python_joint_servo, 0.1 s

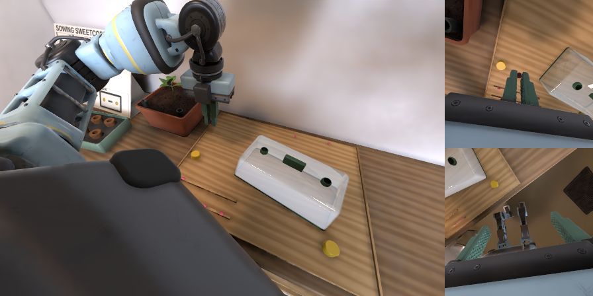R joints 137 32 -59 120 -56 115 -81, 339 -137 271, 0 0 -100, 0 -100 0, 110. L joints 126 69 -75 123 -78 105 -97, 415 328 140, 1 0 -100, 47 -88 1, 8. Torso joints 330. Base. Head 46 48. Camera 194 57 409, 47 48 -74, 72 -70 0
right.servo_j([2.393, 0.564, -1.024, 2.099, -0.986, 2.010, -1.408])
right.gripper.move(0.110)
left.servo_j([2.206, 1.210, -1.303, 2.139, -1.368, 1.829, -1.695])
left.gripper.move(0.008)
torso.move(0.330)
base.move(0.000, 0.000, 0.000)
head.move(0.798, 0.831)

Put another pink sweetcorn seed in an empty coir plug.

left.servo_j([2.204, 1.365, -1.275, 2.230, -1.333, 1.848, -1.614])
